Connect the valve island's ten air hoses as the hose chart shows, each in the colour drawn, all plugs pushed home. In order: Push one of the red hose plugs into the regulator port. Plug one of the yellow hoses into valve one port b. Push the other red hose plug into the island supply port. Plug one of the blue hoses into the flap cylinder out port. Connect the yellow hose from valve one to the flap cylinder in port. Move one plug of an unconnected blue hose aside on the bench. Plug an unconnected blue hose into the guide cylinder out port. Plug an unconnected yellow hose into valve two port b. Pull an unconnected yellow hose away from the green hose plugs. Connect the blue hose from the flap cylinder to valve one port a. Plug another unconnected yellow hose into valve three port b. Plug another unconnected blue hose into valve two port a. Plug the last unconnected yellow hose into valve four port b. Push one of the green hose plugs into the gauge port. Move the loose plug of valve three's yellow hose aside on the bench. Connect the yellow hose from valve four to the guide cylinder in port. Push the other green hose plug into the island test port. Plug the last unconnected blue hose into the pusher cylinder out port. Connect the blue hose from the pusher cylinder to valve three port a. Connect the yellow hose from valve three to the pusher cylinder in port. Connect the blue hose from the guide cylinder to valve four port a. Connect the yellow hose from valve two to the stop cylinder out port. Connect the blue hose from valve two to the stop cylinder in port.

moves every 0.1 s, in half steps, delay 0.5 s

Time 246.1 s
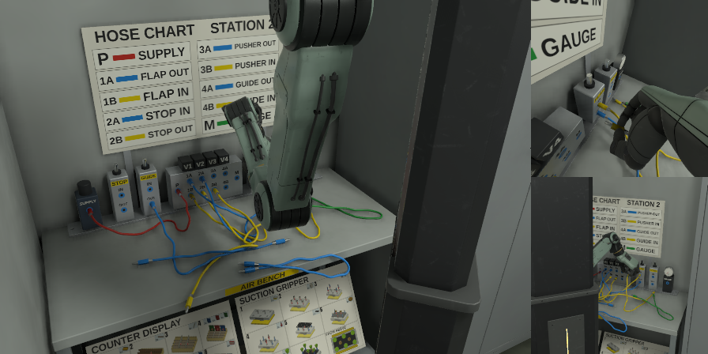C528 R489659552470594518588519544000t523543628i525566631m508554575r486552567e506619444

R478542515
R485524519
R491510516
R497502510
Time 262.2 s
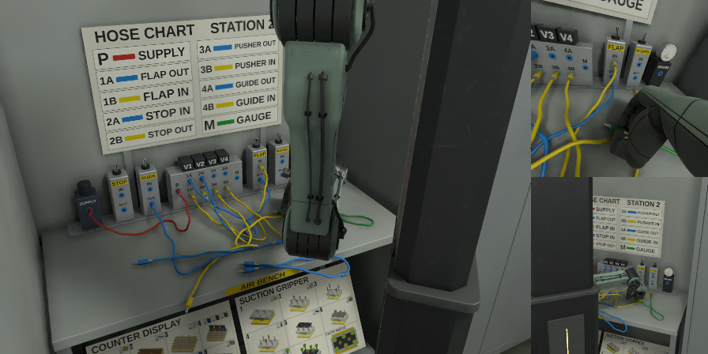C528 R514684540459591502504500600000t522543630i525568631m508552587r486548577e520624426

Rt504530479r500500497
Rt503523485i504481487m500500501r500499501
R500502500500498500500t501509493i501495495m500500507r500499506
R498506499t500498498i499505499m500500507r500499507
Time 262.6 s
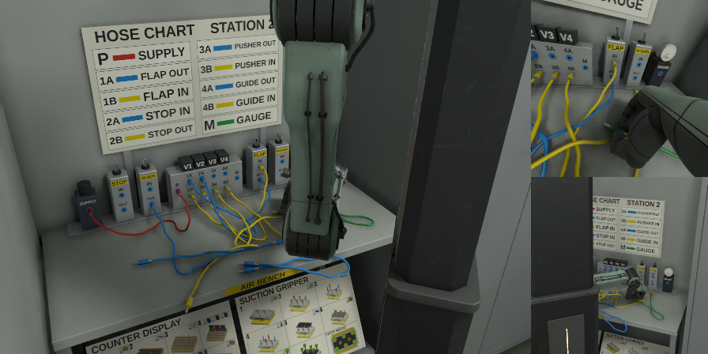C528 R514684540459591502504500600000t522542631i525568631m508552581r487549573e520624426

R498508499t500508496i500495498m500500508r500500506
R497508498t502518491i503485493m500500502r500501501
R498506499t504527485i505476486m500500497r500501497
Rt505530481i506473481
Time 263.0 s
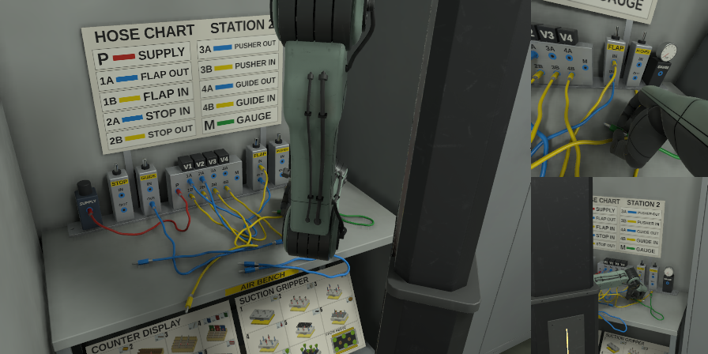C528 R514684540459591501504500600000t522542631i525567631m508552580r487548571e520624426

Rm500500496r500500497
Rt504530479m500500496r500500497
Rr500501497
Rm500500496r500501497
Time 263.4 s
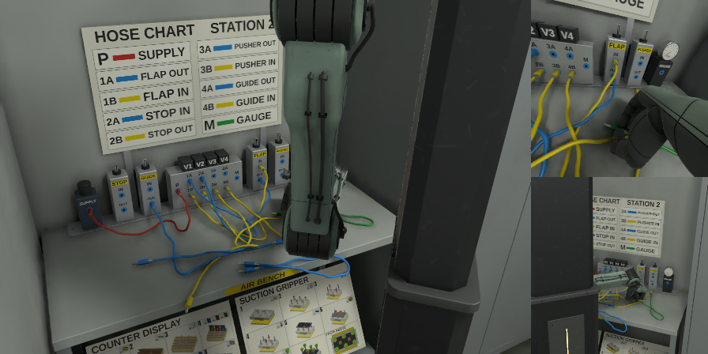C528 R513686540459591501503500600000t523544630i526569631m508552587r487549577e520624426

R500500500m500500497r500501497
hold
Rm500501498r500501497
hold
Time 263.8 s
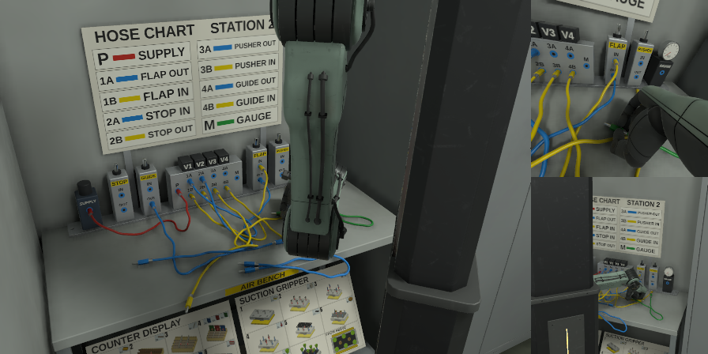C528 R513686540459591501503500600000t522543630i524569631m508552581r487549573e520624426

R500500500
hold
hold
hold
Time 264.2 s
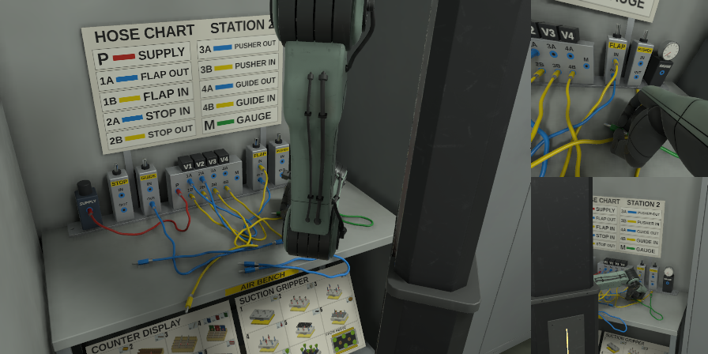C528 R513685540459591501503500600000t522543631i524569631m508552578r486550569e520624426

Rm500501499r500501500
R500502500t504527481i505477484m500500501r500500501
R500504500t502515490i503488492m500499506r500498506
Rt500500497i500501498m500498509r500499506
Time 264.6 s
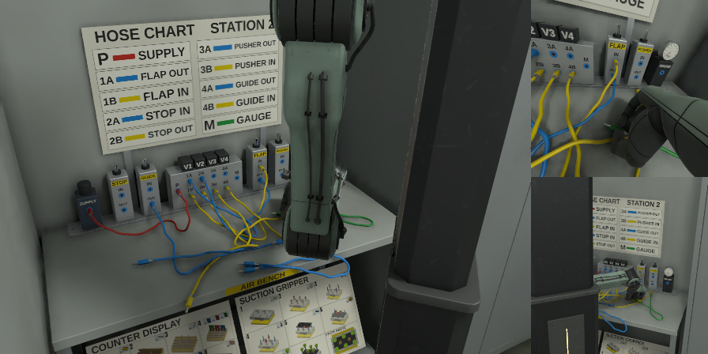C528 R513685540459591501503500600000t522543631i524569631m508553576r486551567e520624426

Rt500496499i499505500m500500507r500497509
Rt499495499i498506500m499501508r500499507
R498502499t499495500m499500506r500499507
Rt500496499i500501500
Rt500498500i500499500m500500501r500500504
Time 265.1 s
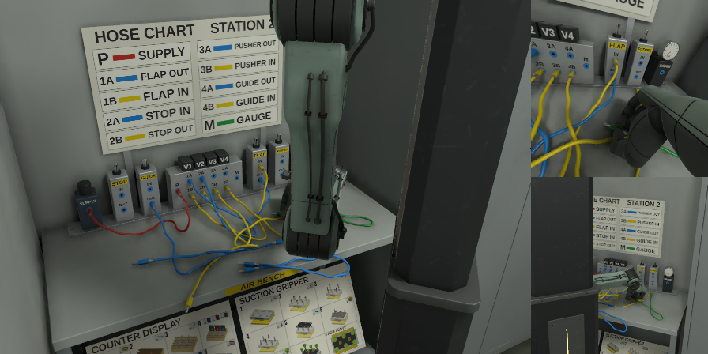C528 R513686540459591501503500600000t523543630i526569630m508552582r486550572e520624426

R498508499t501500500r500500502
R499512497500500504500t500500501
R499514497t500503500i500497500r500500499
R499514497t500505500i500495500
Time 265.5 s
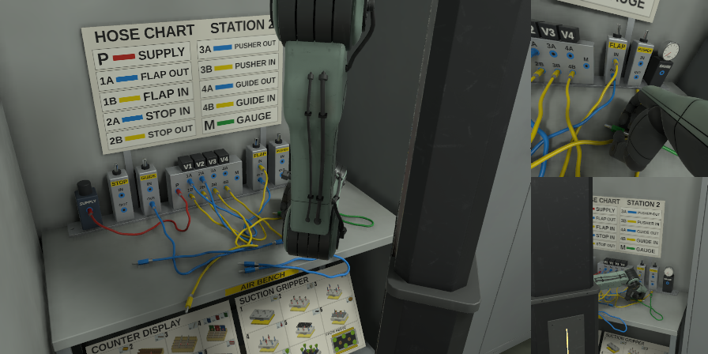C528 R513685540459591501503500600006t522538628i524575630m508552590r486548580e520624426

R499514497
Rt500504500i501495500
Ri501495500
Rt499504500i500495500
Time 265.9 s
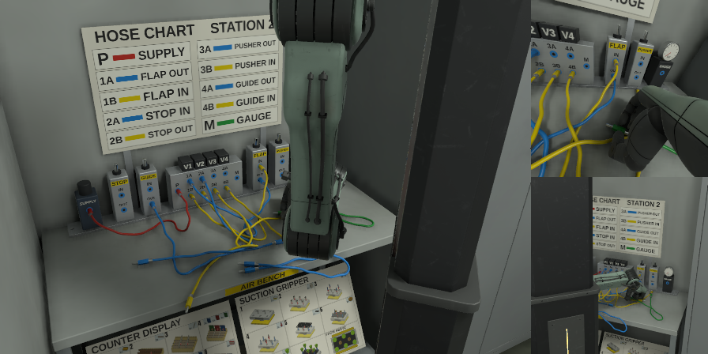C528 R513686540459591502503499600005t522538629i524573631m508552590r486548580e520624426

Rt500505497i501494497m500500499r500501500
Rt501516491i503484490m500500497r500501498
Rt503526484i506476482m500500496r500500497
Rt503528482i505474480m500500496r500500497
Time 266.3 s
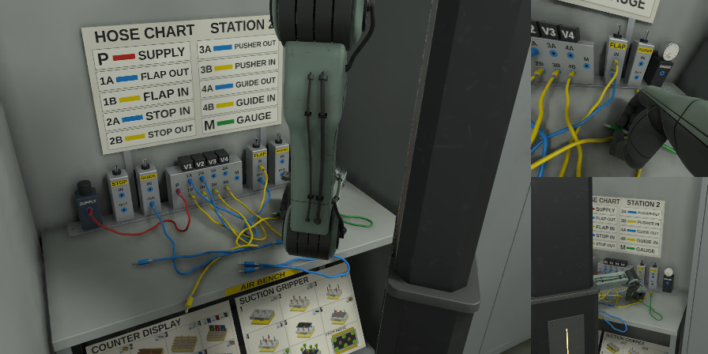C528 R513686540459591502503499600000t523541629i525568631m508552590r486548579e520624426

Ri505474480m500500496r500500497
Rt503528483m500500496r500501497
Rm500500496r500501497
Rm500500496r500501497
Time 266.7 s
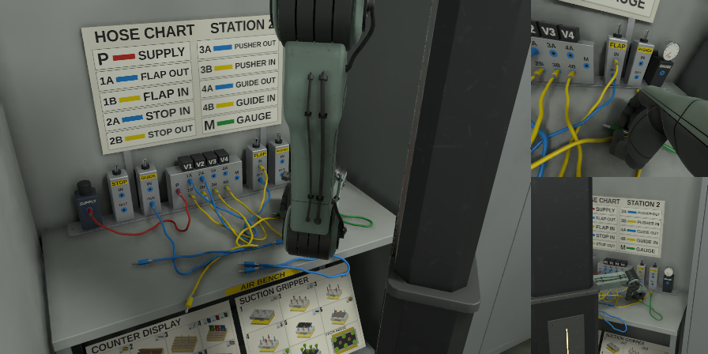C528 R513686540459591502503499600000t523542629i525567631m508552587r486549576e520624427

hold
Rm500500497r500501497
hold
Ri506473480m500501497r500501498
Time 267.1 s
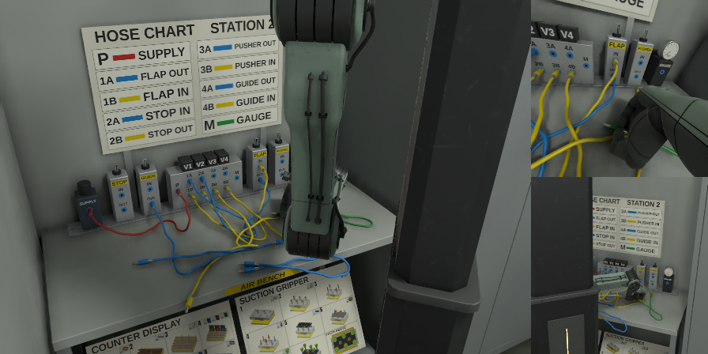C528 R513686540458591502503499600000t523542629i525567632m508552582r486550572e520624427

hold
hold
hold
hold
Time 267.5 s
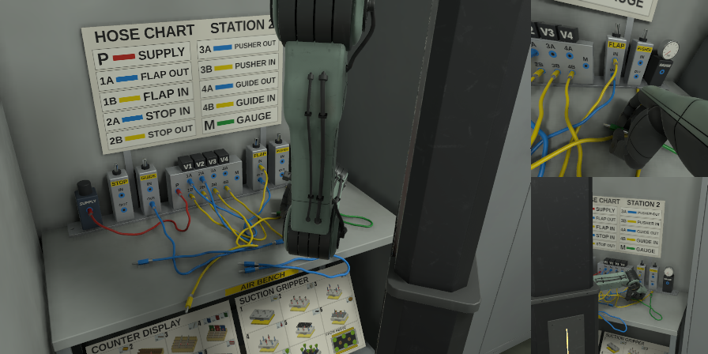C528 R513686540458591502503500600000t523542629i525567632m508553578r486551569e520624427

hold
hold
hold
hold
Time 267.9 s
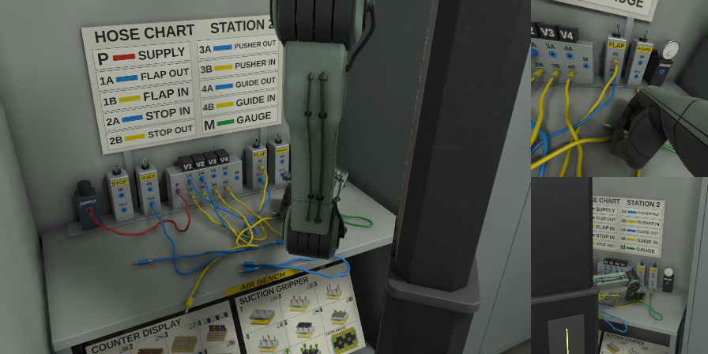C528 R513686540457591502503500600000t523542629i524567632m508553576r486551568e520624427

hold
hold
hold
hold
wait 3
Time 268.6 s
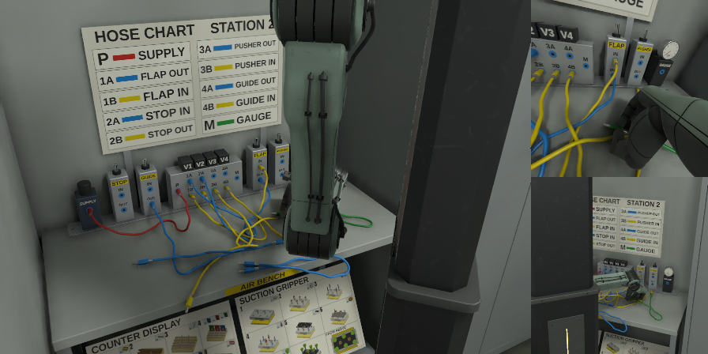C528 R513686540457590502503500600000t523542629i524567632m508553576r486551568e520624427

hold
hold
hold
hold
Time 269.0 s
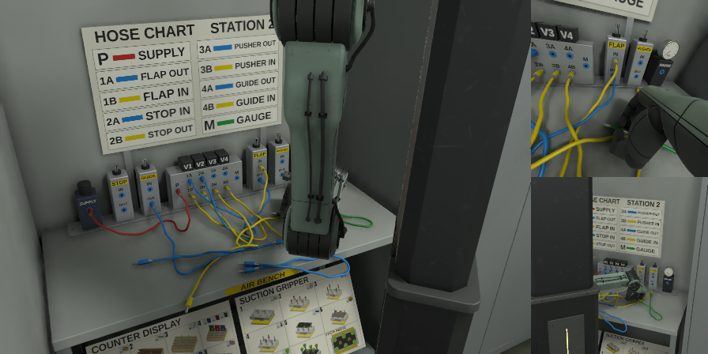C528 R513686540457590502503500600000t523542629i524567632m508553576r486551568e520624427

R499502497
R501490498
R502464504500504500500
R507434511500508500500i506474481m500501500r500500499
R513412517500512500500t503524486i506477484m500501499r500501499
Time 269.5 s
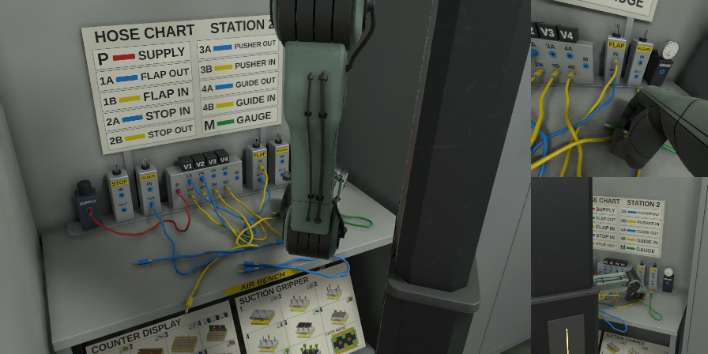C528 R513686540457590502503500600000t523542629i524567632m508553576r486552568e520624427

R521402524500518500500t503525484i506475482
R529416535498528499500t504527482i507473479
R537438544498538499500t504529481i507472478
R544464553498550499500m500500501
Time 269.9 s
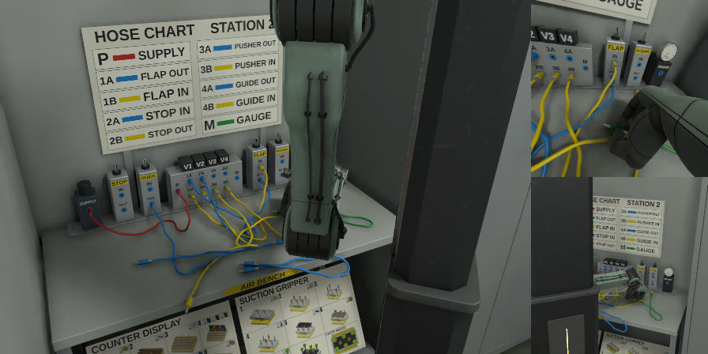C528 R514681541458591502505500600000t523543629i524567632m508554576r486551568e520624426

R548484557498558499500r500499500
R547498559499560497500
R549500560499562497500
R547508559499560497500
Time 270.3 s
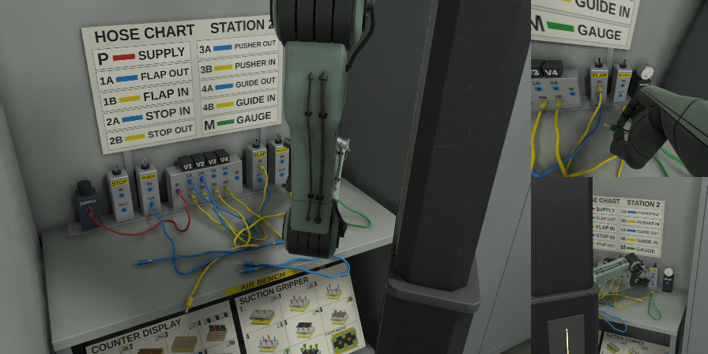C528 R519662547459591510523500597000t523543629i524567632m508554575r486552567e520623429

R545516558499556497500
R539532552500548496500
R533546547500536496500
R520552541499522497500
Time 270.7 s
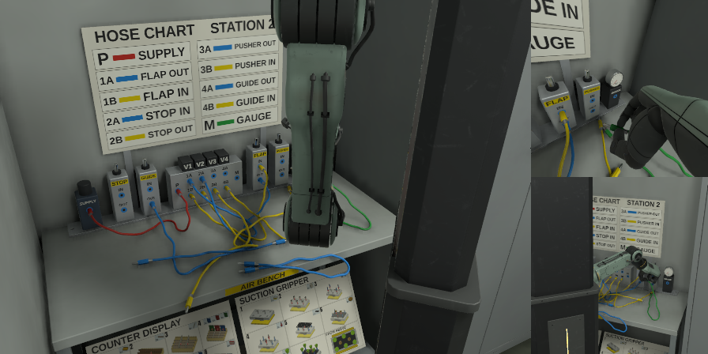C528 R530659560467591524562501579000t523543629i524567632m508554576r486552567e520621437

R506546538501512498500
R497532530501506498500
R492518523
R495508513500502500500
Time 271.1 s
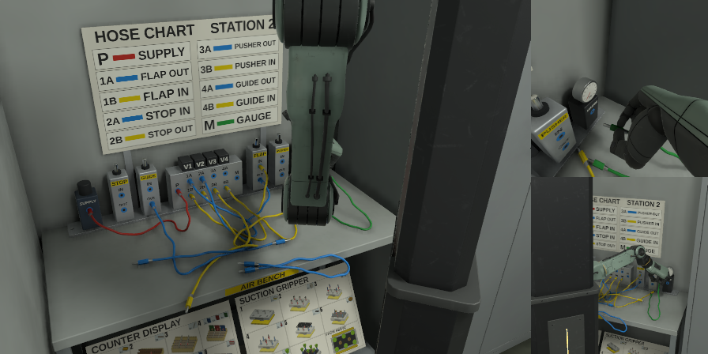C528 R540664573479591535587501549000t523543629i524567632m508554576r486551567e519617450

R497504505t503526483i506474481
Rt503523486i505477484m500500498r500501499
Rt502519489i504481487m500501497r500501498
Rt501515492i503484490m500500498
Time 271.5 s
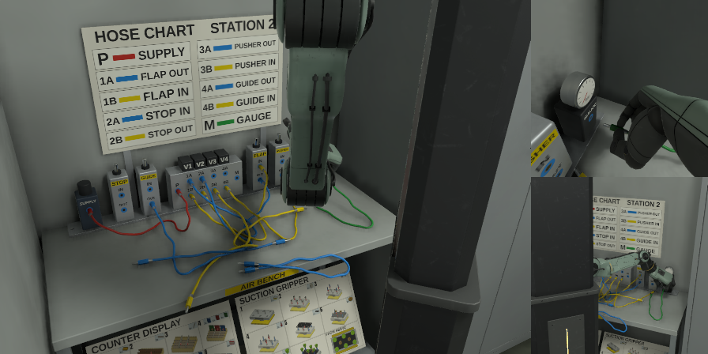C528 R541672581483592537591500541000t523543629i524567632m508554576r486551567e519613459

Rm501500500r500500501
Rm500499502
hold
hold
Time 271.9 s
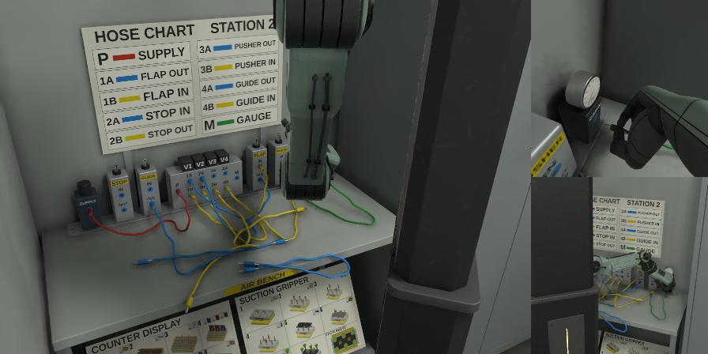C528 R541673582483591537591501541000t523543629i525567633m508555575r486552566e519612460

R495492513491504495500
R491484525483510493500
R492486518t502516491i501483489
R497496505495502497500t502515492i501485490
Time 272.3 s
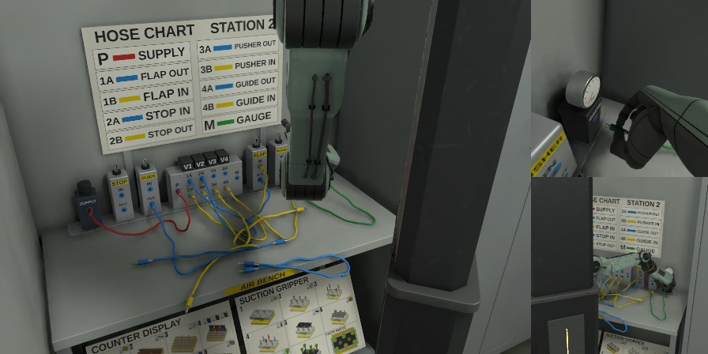C528 R541673582483592537591501541000t522543630i526567633m508554575r486552567e519612460

Rt503518490i502482488
Rt503515492i501485490
hold
Ri503485491
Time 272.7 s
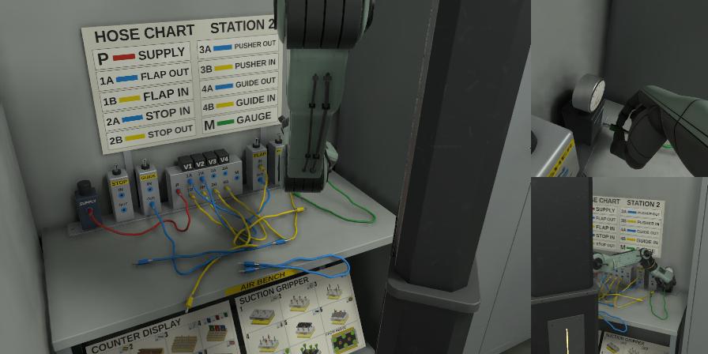C528 R540671585487594531593500537000t522543630i526567633m508554575r486552567e518608467

hold
R500500500
hold
hold
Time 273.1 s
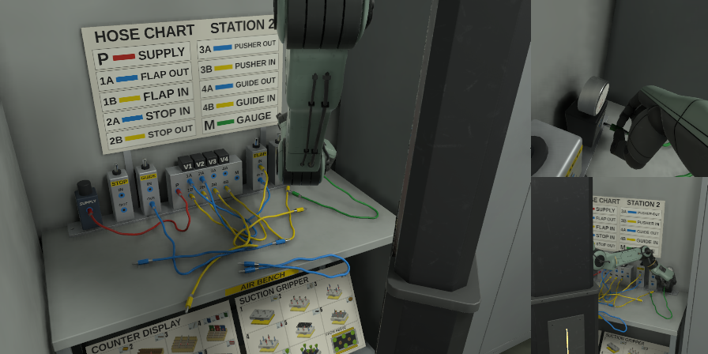C528 R540671585488595530593500537000t522543630i525567632m508554575r486552567e517608467

hold
hold
hold
hold
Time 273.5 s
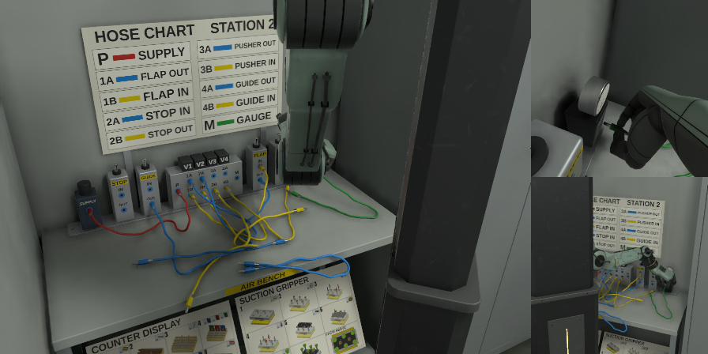C528 R540671585488595530593500537000t523543630i524567632m508554575r486552567e517608467

hold
hold
hold
R500498500500494500500
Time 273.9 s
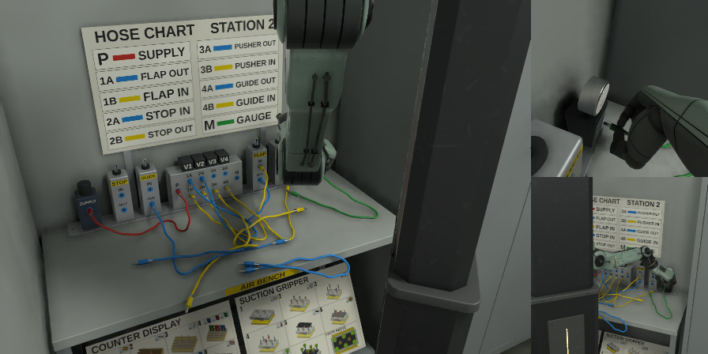C528 R540671585488595530593500537000t523543630i524566632m508554575r486552567e517608467

R500496500498488499500
R498498503498490499500
R496500507
R495500509
R494500510
R493500512
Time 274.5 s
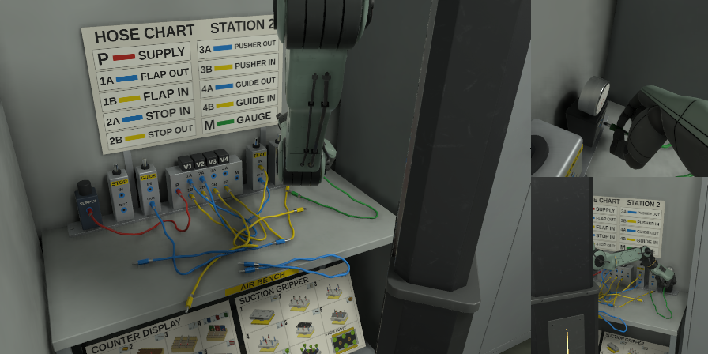C528 R540671585487595529592500540000t523543630i525566632m508554575r486552567e518608467

R490498513
R488496516t503518490i503483490
R486498520t504521488i504481488
R485498519t504523486i504478485
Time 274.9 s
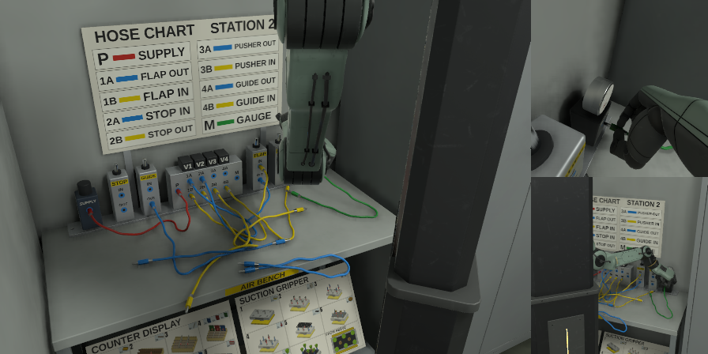C528 R539670587487595528591500543000t523542630i525566632m508554575r486552567e518607469

R482494520t506525484i505476483
R480496523t507528482i506474480
R478496527t506528481i507472478
Ri507472478
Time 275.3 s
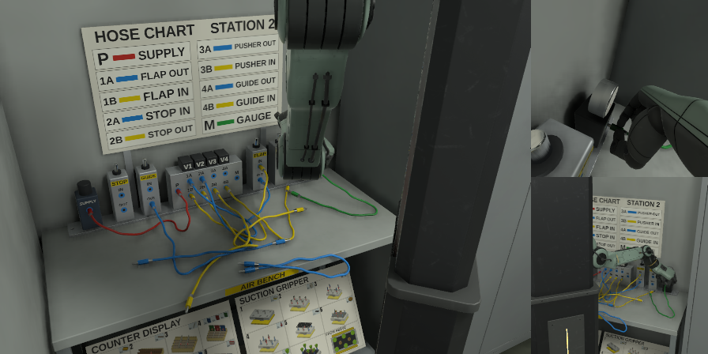C528 R538671589487595528591500542000t522543630i525567633m508554575r486552567e517605471

R481496517
hold
hold
R492498507
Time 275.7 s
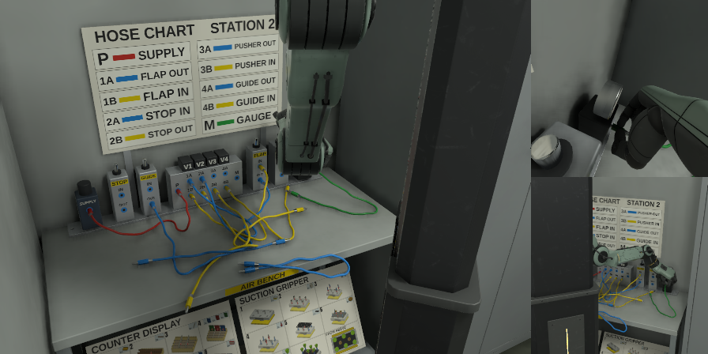C528 R537671590487595528591500542000t520544629i524567633m508554575r486552567e517603474

R502500497500500500500t505521487i505477484
R502500497t502508496i502491495
R500498496t499500500i500501500
Rt499499500
R501502498500500500500
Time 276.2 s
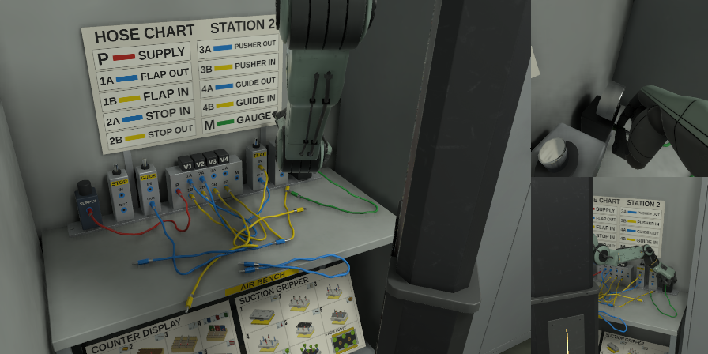C528 R537671591487595528591500542000t520544629i524568633m508554575r486552567e517604473

Rt500498500i500500499
Rt500496500i500503500
Rt501493500i499508499m500499504r500498504
Rt502494499i499507498m500498508r500498506
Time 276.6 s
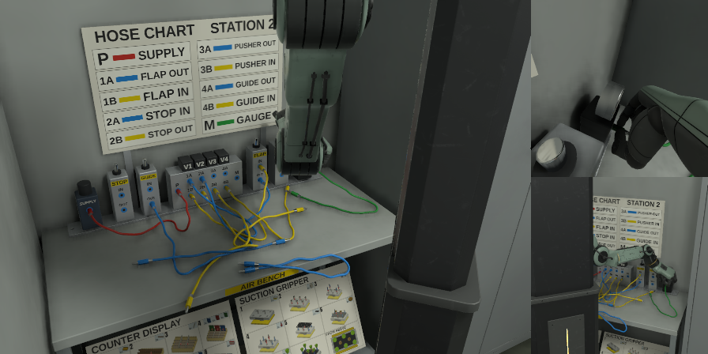C528 R537670590487595528591500542000t520544629i524569633m508554575r486552567e517604472

R500498500t502498499i500502498m500498509r500499506
R498496499t501502500m500499508r500499507
R498490499i500498500m500501506r500499506
R500482493t501500500i500499499m500501504r500498505
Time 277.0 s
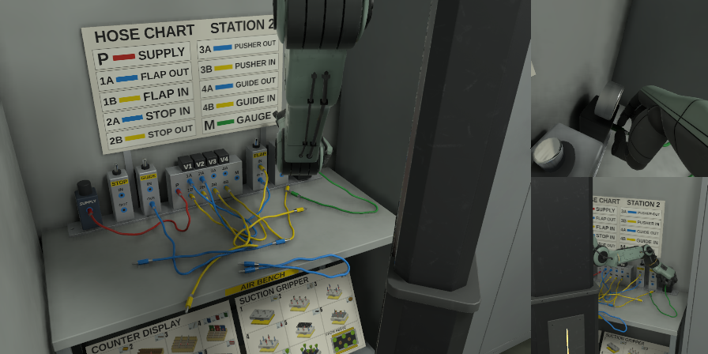C528 R537671590487595528591500541003t520540629i524571633m508554575r486552567e517604472

R498474476500508500500t501503498i501496498m500501501r500499501
R495470456502520501500t500499500i500499500m500500501r500499501
R486474432502536501500t500502499i500497499m500500499r500500499
R474486412502550501500t499499501i499502501m500500501r500500501
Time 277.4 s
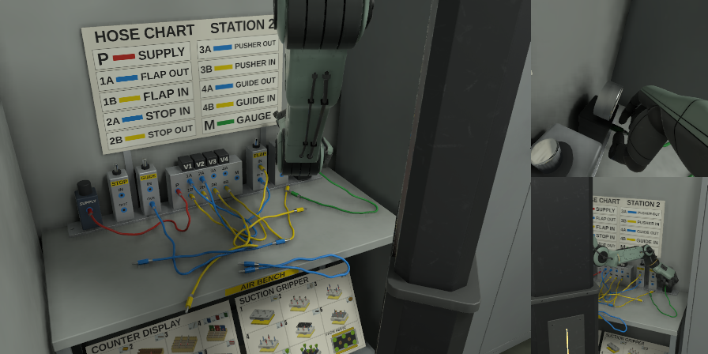C528 R537670590487595528591500541006t522538628i524575631m508552586r486550576e517605472

R467496405503560499500t500500501
R461500406503568499500t500499501
R461502411503570499500
R460504413501570498500
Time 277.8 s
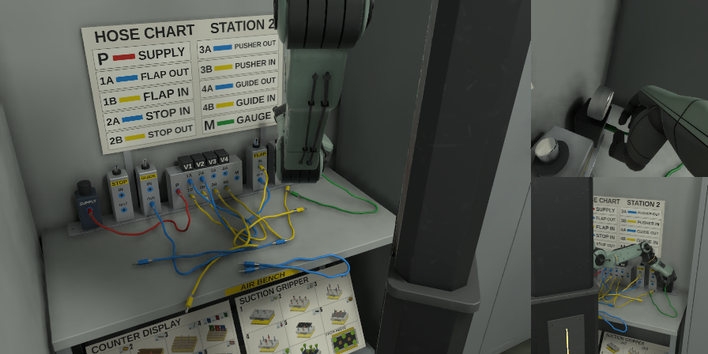C528 R537664583490595530595500531005t523539628i524573630m508552589r486548579e515610465

R463512416501564498500
R468522424501556498500
R474542437498544499500
R479554451497532501500
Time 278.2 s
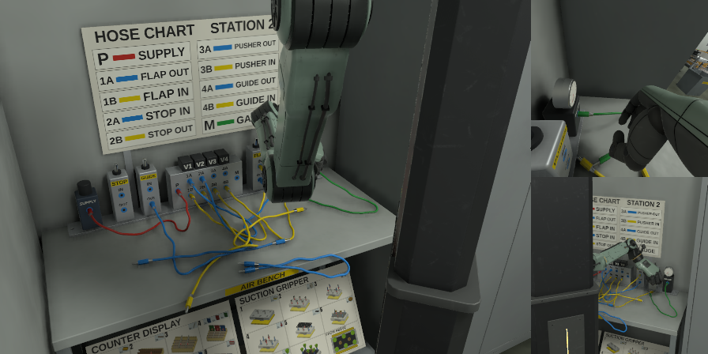C528 R530663563505593535599501485006t522539629i524574630m508553589r486548579e508613458

R488548468497520501500
R493532480500510500500
R496516491500504500500
R499506495
